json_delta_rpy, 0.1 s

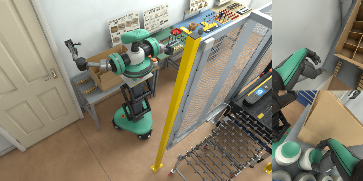R 330 -282 132, 0 0 -100, 26 97 0, 47, tips 15 15 124, 24 77 125, 6 78 125, -10 40 61, -21 39 55. L 560 391 383, -22 13 -97, -84 48 26, 17, tips 15 -31 124, 24 -62 125, 6 -63 125, -10 -40 66, -21 -39 59. Base. Camera -1116 808 1765, 51 -37 -78, -58 -81 1

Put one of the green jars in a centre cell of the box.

{"right": {"position": {"x": -0.6, "y": 0.4, "z": 10.8}, "grip": 0.34}, "left": {"grip": 0.18}}
